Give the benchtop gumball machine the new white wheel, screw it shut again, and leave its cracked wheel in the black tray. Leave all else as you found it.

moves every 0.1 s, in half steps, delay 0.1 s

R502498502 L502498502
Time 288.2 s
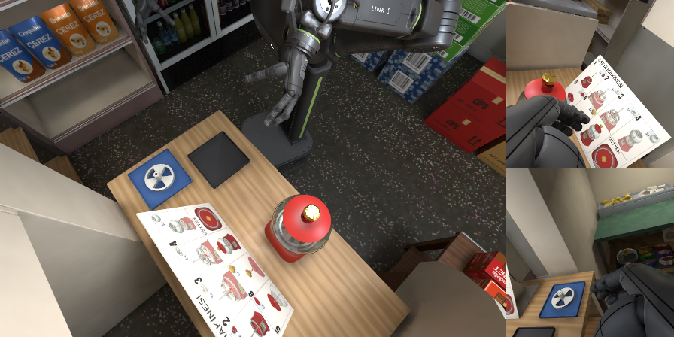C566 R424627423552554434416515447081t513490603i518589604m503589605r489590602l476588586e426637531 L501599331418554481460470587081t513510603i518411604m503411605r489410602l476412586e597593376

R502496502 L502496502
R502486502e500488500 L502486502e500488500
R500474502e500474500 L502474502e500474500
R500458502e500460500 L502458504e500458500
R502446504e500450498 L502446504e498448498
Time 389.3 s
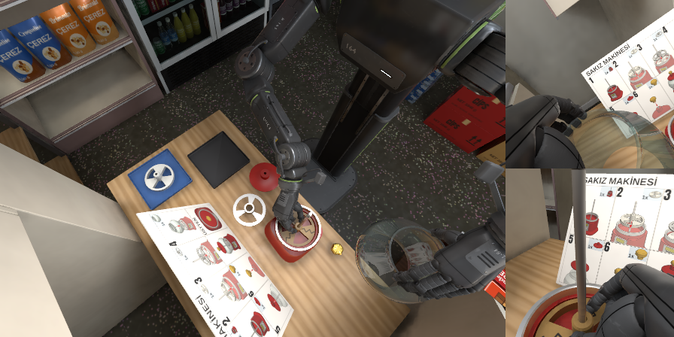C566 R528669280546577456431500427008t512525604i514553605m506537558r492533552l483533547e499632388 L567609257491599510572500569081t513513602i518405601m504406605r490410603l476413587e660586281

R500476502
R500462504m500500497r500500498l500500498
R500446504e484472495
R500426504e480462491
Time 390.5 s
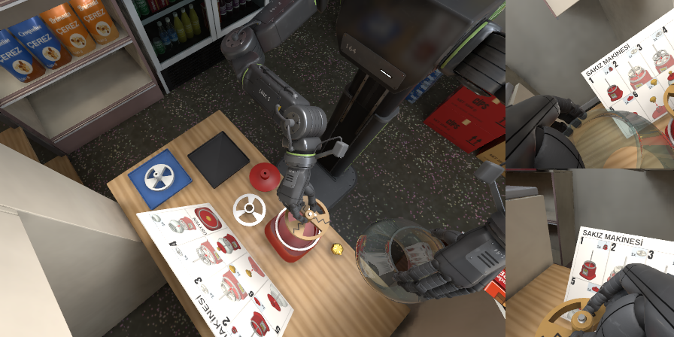C566 R528628280546577456431500428008t513525604i514553605m506538553r491535547l482535543e491612384 L567609257491599510572500569081t513513602i518405601m504406605r490410603l476413587e660587281

R496386508
R481414527498504500500e480442507
R455464556498512500500e460464548
R434514582500518498500e450496581
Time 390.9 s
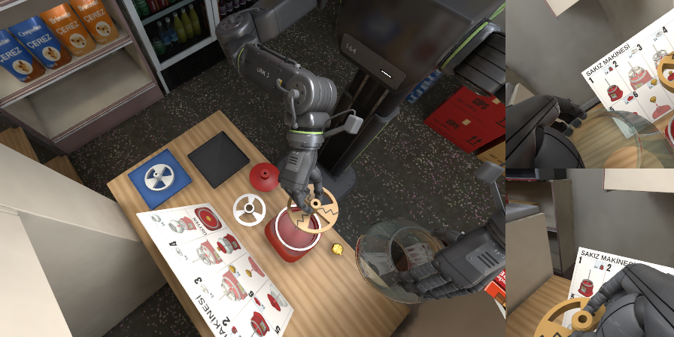C566 R525614284544577455429499429008t513525604i514553605m506538553r491535547l482535543e487602385 L567609257491599510572500569081t513513602i518405601m504406605r490410603l476413587e660586281

R421548592500520498500e453522597
R419566594500520500500
R421572594500520500500
R423576592502522500500
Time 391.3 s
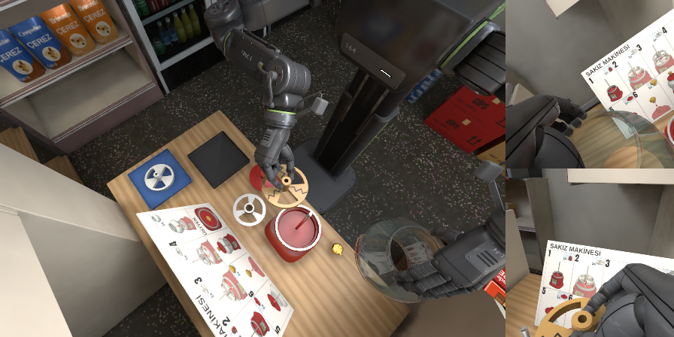C566 R511623299539577449421499439008t513525604i514553605m506538553r491535547l482535543e480608403 L567609257491599510572500569081t513513602i518405601m504406605r490410603l476413587e660586281

R423578592502522500500
R425582590502522500500 Li500514504r501508502
R427584590500520500500t504517494r500501500
R429588588500520500500
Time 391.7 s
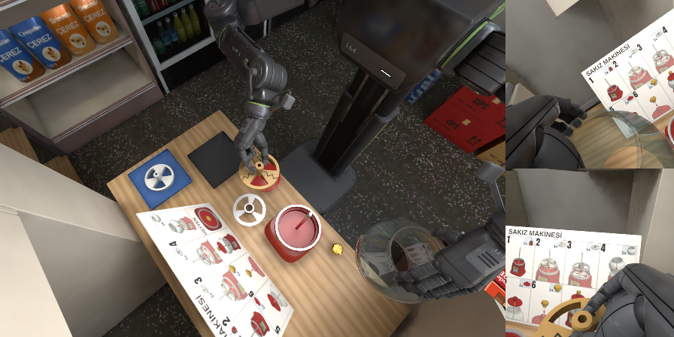C566 R498637314532577445414500449008t513525604i514553605m506538553r491535547l482535543e478615421 L567609257491599510572500569081t513513602i519405601m504406605r490410603l476413587e660586281

R428590586500522500500
R430592584500522500500
R432594580500522500500
R434598580502522500500e520518573
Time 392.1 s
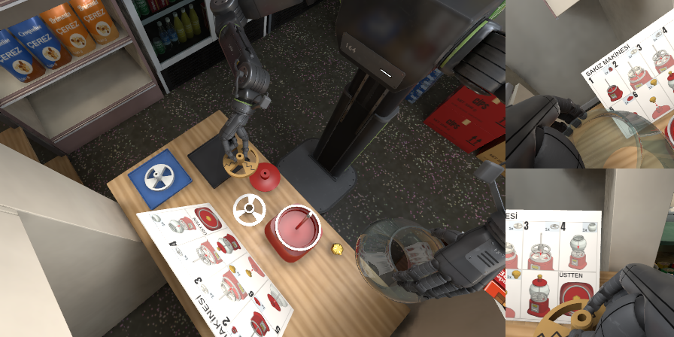C566 R485653328525577441408500461008t515525604i514553605m506538553r491536547l482535543e481621438 L567609257491599510572500569081t513513602i519405601m504406605r490410603l476413587e660586281

R436600577502522500500t500517494e521516565
R438600575500522500500e523518557
R438600575500522500500e525520549
R442600571500520502500
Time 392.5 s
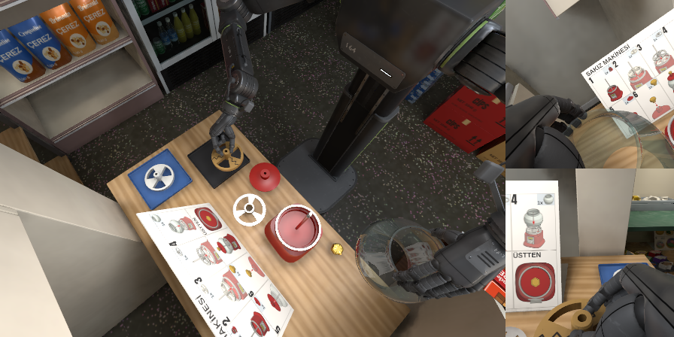C566 R474670340518577438404500473008t514525604i514553605m506538553r491536547l482535543e485624448 L567609257491599510572500569081t513513602i519405601m504406605r490410603l476413587e660586281

R449598563500518502500
R462590548
R479578529500508500500
R491562515
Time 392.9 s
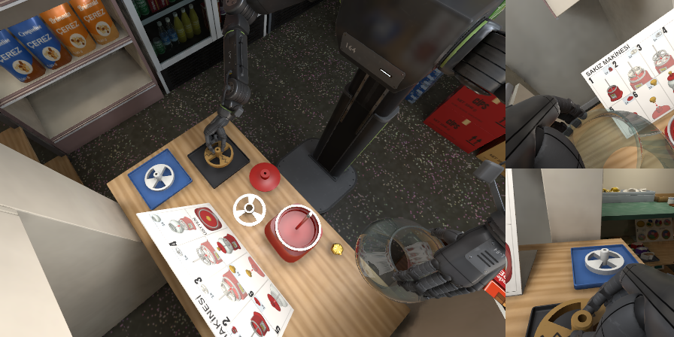C566 R466686349512577437402500481008t514525604i514553605m506538553r491536547l482535543e489629452 L567609257491599510572500569081t513513602i519405601m504406605r490410603l476413587e660586281

R498548506
R500532504
R502518502
hold
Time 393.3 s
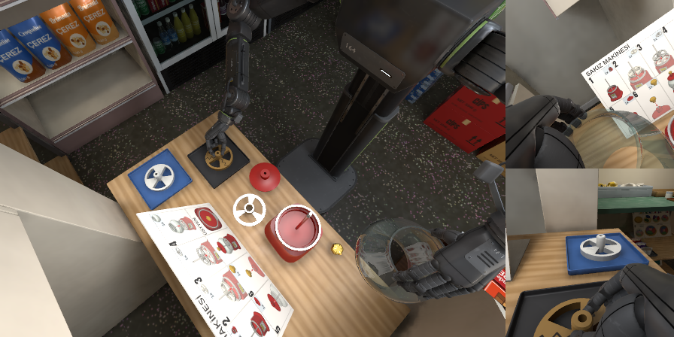C566 R466693349512577437402500482008t514525604i514553605m506538553r491536547l482535543e491632451 L567609257491599510572500569081t513513602i519405601m504406605r490410603l476413587e660586281

hold
hold
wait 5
R500500502500502500500t501509498i501491497
Rt500499500i500499500
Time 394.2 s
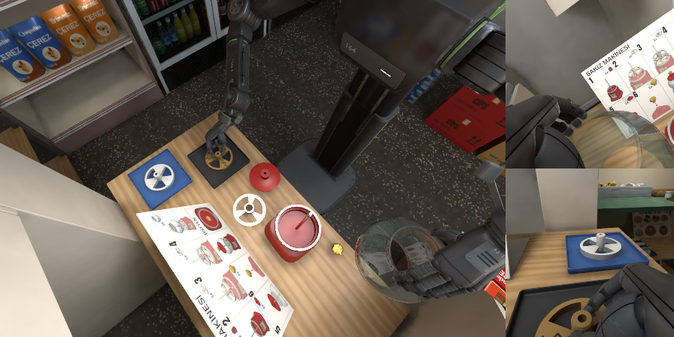C566 R466693349511577437402500482008t513525604i514553605m506538553r491536547l482535543e491633451 L567609257491599510572500569081t513513602i519405601m504406605r490410603l476413587e660586281

R502498502i500501500
R502494504t500499500i500502500
R499476514500498500500t500499500i500502500e489478511
R491456522500500500500t500498500i500502500e485464523
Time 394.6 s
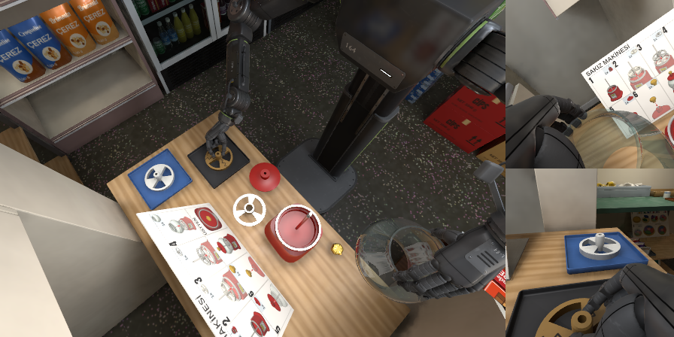C566 R466692349511577437402500482012t513523604i513556606m506538553r491536547l482535543e491632451 L567609257491599510572500569081t513513602i519405601m504406605r490410603l476413587e660586281

R467436528500504500500t500492500i500508500m500499503r500500501l500499503e481452527
R439428525498510500500t500489500i500511500m500498506r500498505e481452519
R406440511496518500500m500498506l500498505e478464497
R384460494496522500500m500500506r500499503
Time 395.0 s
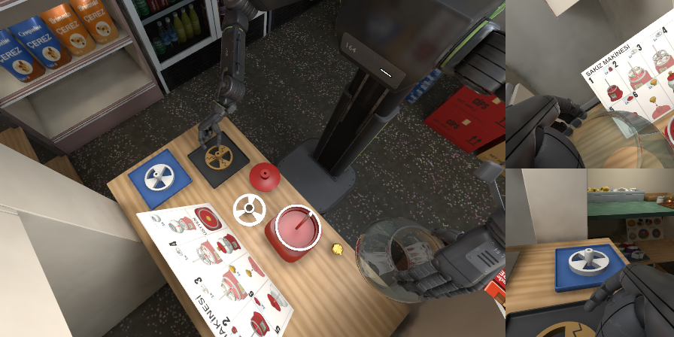C566 R459683353509577436401500486023t513515605i513564606m506536557r492534550l482534545e489626455 L567608257491599510572500569081t513513602i519405601m504406605r490410603l476413587e660586281

R371474483496526500500i499502500r500500502l500500502
R367478477496526500500r500500502l501500501
R367482475494528500500m500500502r500499502l501500501
R370486475494528500500r500500502
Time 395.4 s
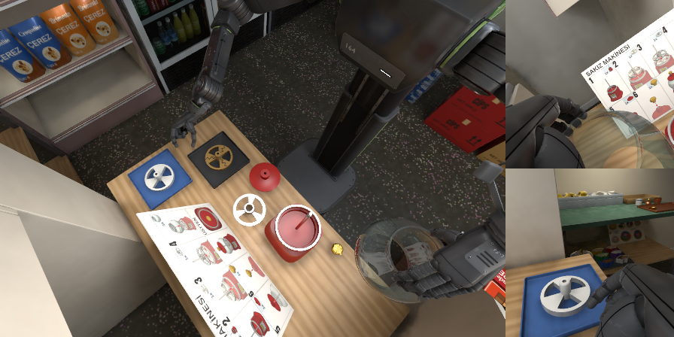C566 R433678349499575434400500502028t513511604i512567606m506537562r492534554l482533548e484624445 L567609257491599510572500569081t513513602i519405601m504406605r490410603l476413587e660587281

R388500466496524500500r500500502l500500501e487508405
R410518459498520502500l500500501e493510396
R442528457 Lt498484502i498514504m499516502
R468530464
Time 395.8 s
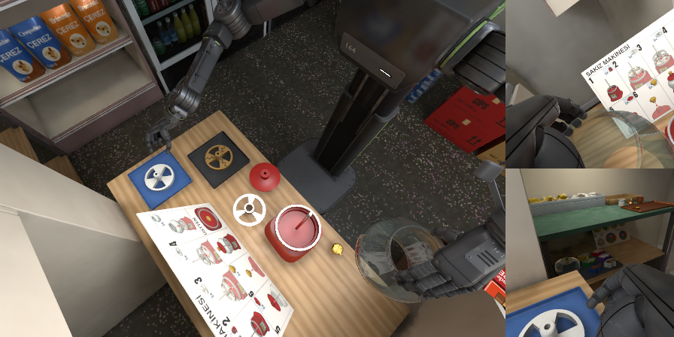C566 R416680342491573433401501514028t513511604i512567606m506537563r492534555l482533550e482625430 L567609257491599510572500569081t513513602i518405601m504406605r490410603l476413587e660587281

R489522479500504502500
hold
hold
hold
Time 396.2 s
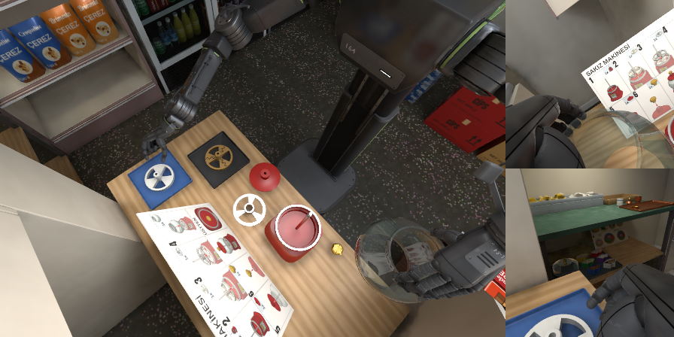C566 R414683340490573433401500515028t513511604i512567606m506537563r492534555l482533550e483627424 L567609257491599510572500569081t514512602i517405601m503406605r489410603l476413587e660587281

Lt495484502i500514504m501516502r502507501
hold
R502506494t499501500i500499500
R501520480t500506499i501494499m500500499r500500499
R500534468t500502500i500497500m499500500r500500501
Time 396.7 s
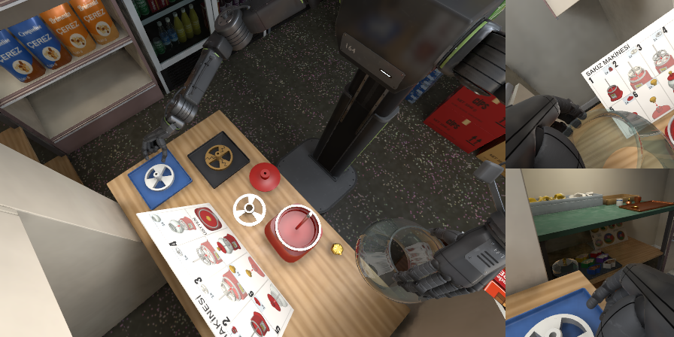C566 R414684339489573433401500515028t513512604i512567606m506537563r492534555l482533550e484628422 L567609257491599510572500569081t514513602i518405601m504406605r490410602l476413587e660587281

R498544458t500504500i500496500r500501500
R498544458t501510499i501491499m500500498r500500498l500500499
R498538466500500500500t500501500i500497500m501500500r500500499l500500501
R499526478t500498500i500502500r500500501
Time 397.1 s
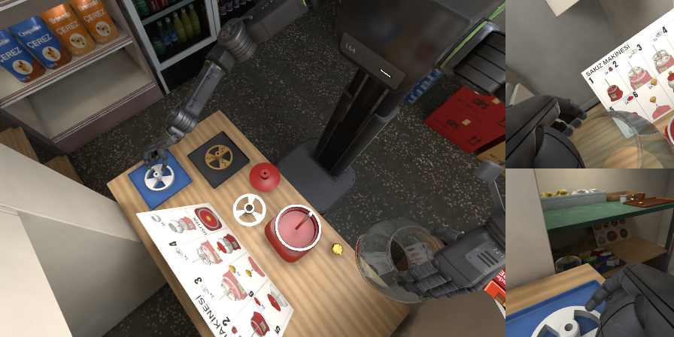C566 R414691332490573433401500515016t513519604i513559605m505536561r492534554l482533549e488630408 L567609257491599510572500569081t514513602i518405601m504406605r490410602l476413587e660587281

R499512490m500500501r500500501l500500501
Rr500500501
hold
R502498504
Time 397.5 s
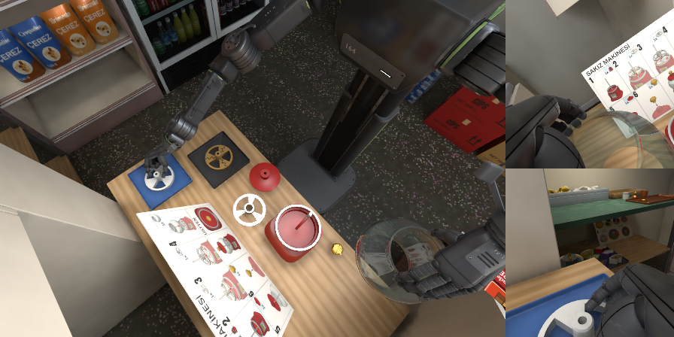C566 R413693329490573433401500515022t513515604i513563605m505536562r492534555l482533550e490630403 L567609257491599510572500569081t514513602i518405601m504406605r490410602l476413587e660587281

hold
hold
R502498506 Lt494484502i500514504
R504498508
hold
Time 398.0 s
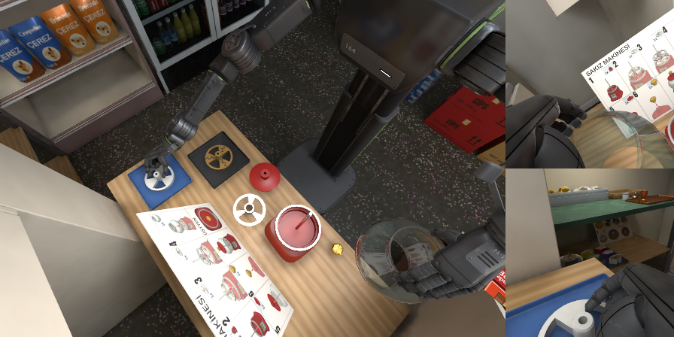C566 R413694329490573433401500515023t513515604i513564605m505536562r492534556l482533550e489630404 L567609257491599510572500569081t513513602i518405601m504406605r490410602l476413587e660587281

hold
R502498504
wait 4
Lt497484502i499513504r501508502
R504496504
hold
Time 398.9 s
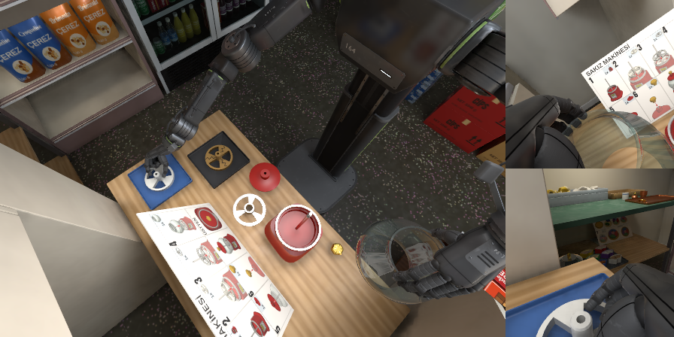C566 R413694330490573433401500515023t513515604i513564605m505536562r492534556l482533550e489631405 L567609257491599510572500569081t512513602i518406601m504406605r490410602l476413587e660587281

hold
R502498506
hold
hold
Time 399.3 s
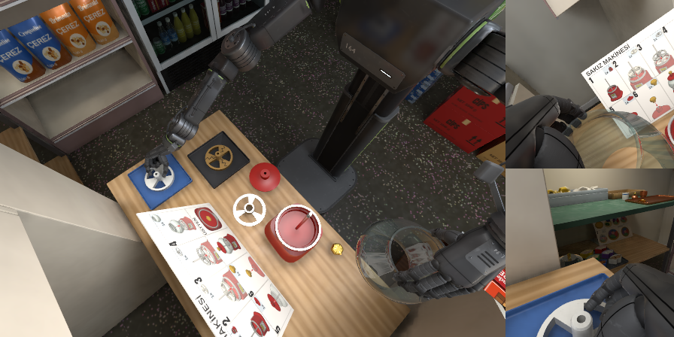C566 R414693330490573433401500515023t513515604i513564605m505536562r492534556l482533550e489631405 L567609257491599510572500569081t512513602i518405601m504406605r490410602l476413587e660587281

Rt500503500i500497500
Rt500505500i500495500 Lt498484503
hold
Rt500504500i500495500
Rt500503500i500495500
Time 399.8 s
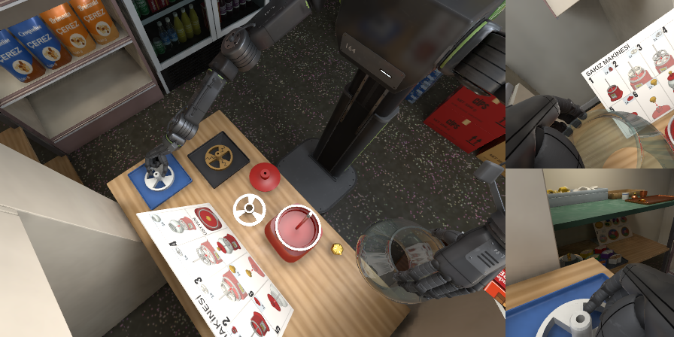C566 R414693330490573433401500515016t513519604i513559605m505536562r492534556l482533550e489631405 L567609257491599510572500569081t512514602i518406601m504407605r490410603l476413587e660587281

Rt500503500i500495500
Rt500503500i500495500
Rt500503500i500495500
Rt500504500i500498500
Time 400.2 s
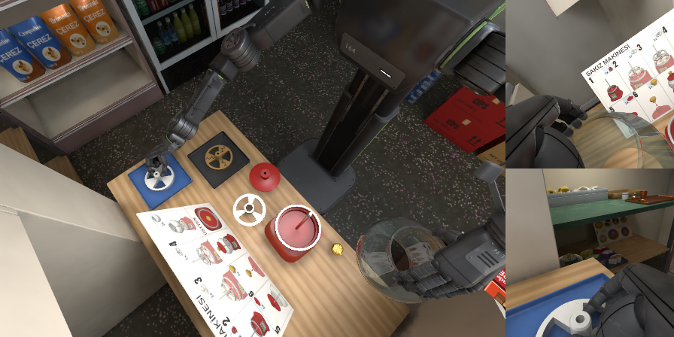C566 R414693330490573433401500515010t513522604i513554606m505536562r492534556l482533550e489631405 L567609257491599510572500569081t512514602i518407601m504407605r490411603l476413587e660587281

Rt500503499i500495498
Rt501510497i502489496m500500498r500500498l501500498
Rt501516495i503483494m500500497
Rt501518495i503483494r500500497
R502494504m500500497l501500498
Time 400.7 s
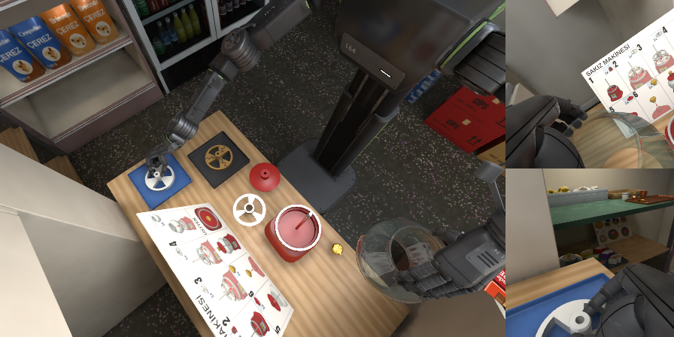C566 R414693330490573433401500515008t513523604i514552605m505537560r492534554l482533549e489631405 L567609257491599510572500569081t512514602i518407601m504407605r490411603l476413587e660587281

R502488504m500500497r500500498
R502480504r500500498l500500498
R502472504t502517495m500500497r500500498l500500498 Lt499483503m499514502
R502456502
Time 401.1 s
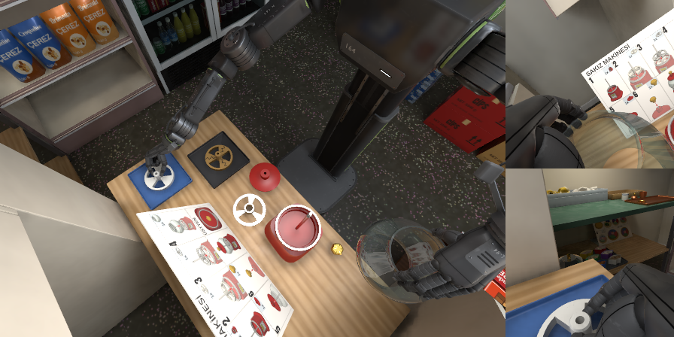C566 R414692330490573433401500515008t512524604i513552605m505537557r492534552l483533547e488630408 L567609257491599510572500569081t512514602i518407601m504407605r490411603l476413587e660587281

R506440502m500500498r500500498l500500498
R522420495500494500500m500500498r500500498e472470548
R541408486500490500500e471464554
R567408476500482500500
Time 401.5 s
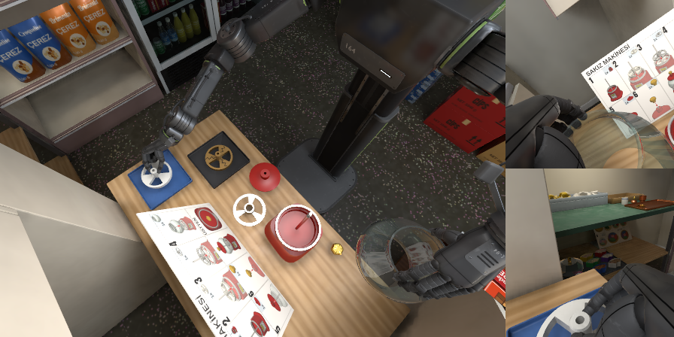C566 R415681329490573433401500514008t512524604i513552605m506537554r492533549l482533545e484626416 L567609257491599510572500569081t514514602i518406601m503407605r489411603l476413587e660586281

R586418467500476500500m500501499r500501499l500501499
R598424461498474498500
R604428458498472498500
R604430456500472498500e489474511 Lt496483503m501515502
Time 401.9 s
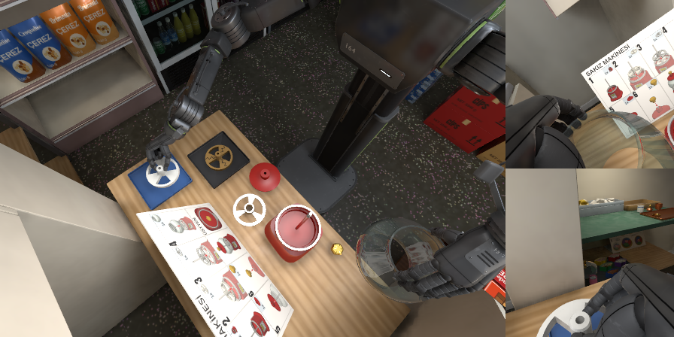C566 R430667323498573432400500502008t512524604i513552605m506538553r492534548l482534544e481622423 L567609257491599510572500569081t514514602i518406601m503407605r489411603l476413587e660587281

R606430456500472500500t503517494r499501499l500501499e488472501
R604430456500472500500
R606430458500472500500
R606432456500472498500
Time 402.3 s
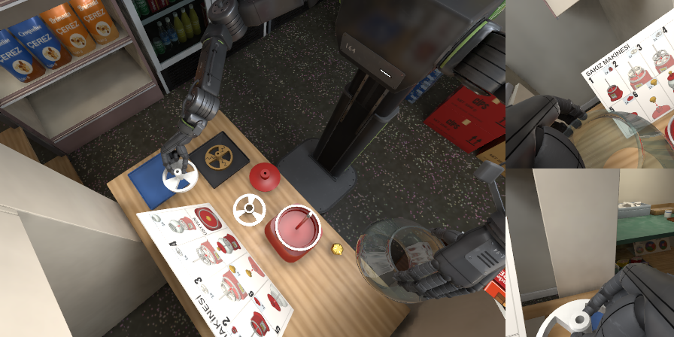C566 R448655315509574433401499486008t513524604i513552605m506538553r491535547l482535543e479618423 L567609257491599510572500569081t514514602i518406601m504407605r489411603l476413587e660587281

R608434456500472498500
R608436454500472498500e494476468
R608436454500472500500e496474462
R608438454500472500500e498476456
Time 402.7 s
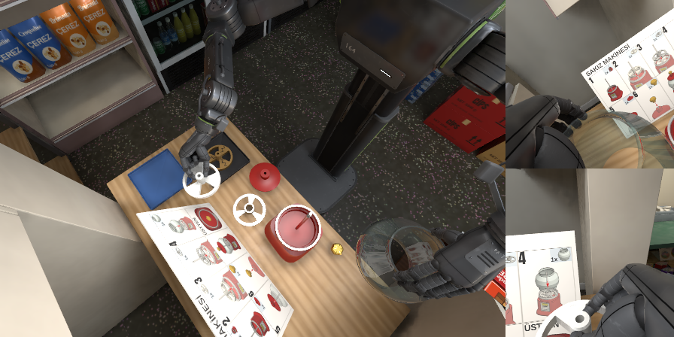C566 R467644307520574435404500471008t514524604i513552605m506538553r491535547l482535543e478614418 L567609257491599510572500569081t514514602i518406601m504407605r489411603l476413587e660587281

R610438456500472500500e501478452 Lt495483503
R610440456498472500500e503478448
R610442456498472498500
R610444454500472498500
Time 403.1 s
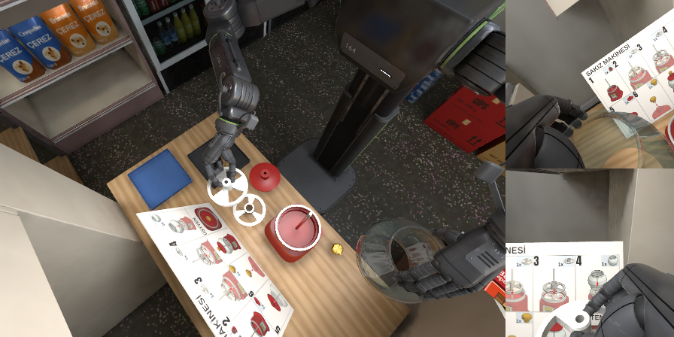C566 R483635300528574439410499457008t514524604i513552605m506538553r491535547l482535543e479612412 L567609257491599510572500569081t513514602i518406601m504407605r489411603l476413587e660586281

R610444454500474500500
R610444454500474500500e516472431
R610444456500474500500e520468429
R610446456500474500500e524468429
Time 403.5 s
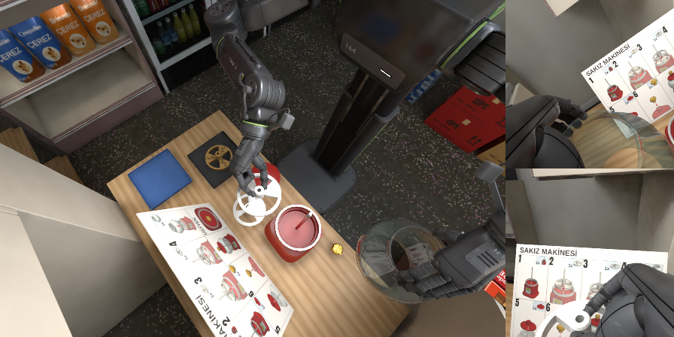C566 R505625291539574445419500442008t514524604i513552605m506538553r491535547l482535543e482606397 L567609257491599510572500569081t512514602i518406601m504407605r489411603l476413587e660587281

R608448458498474500500e530472428
R598462461498476500500e531478436
R582478468498480498500
R553504481500486500500
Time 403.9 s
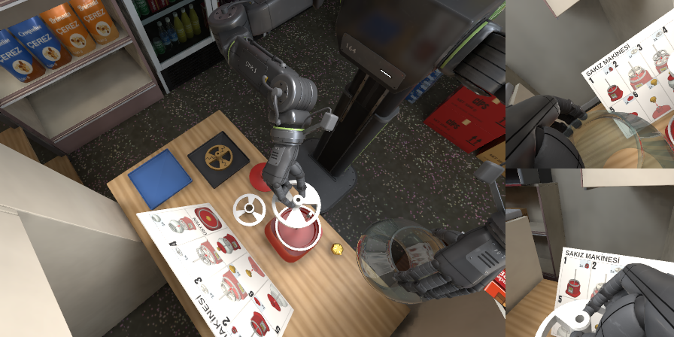C566 R523617283547574451428500431008t514524604i513552605m506538553r491535547l482535543e486602386 L567609257491599510572500569081t512514602i518406601m504407605r489411603l476413587e660586281

R528522493
R510522499
Lt498483503
hold
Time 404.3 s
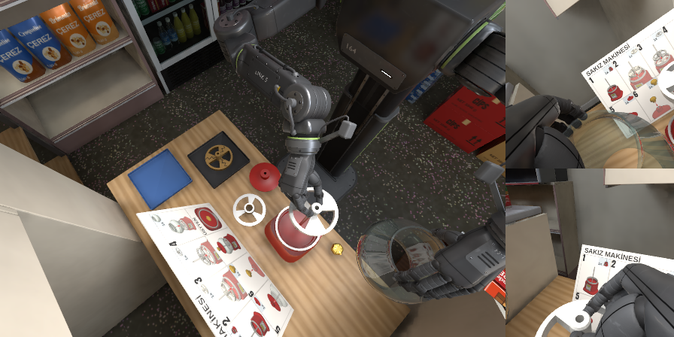C566 R528620281549574454431500427008t514524604i513552605m506538553r491535547l482535543e488604384 L567609257491599510572500569081t512514602i518406601m504407605r489411603l476413587e660586281

hold
hold
R498498504
R496498504
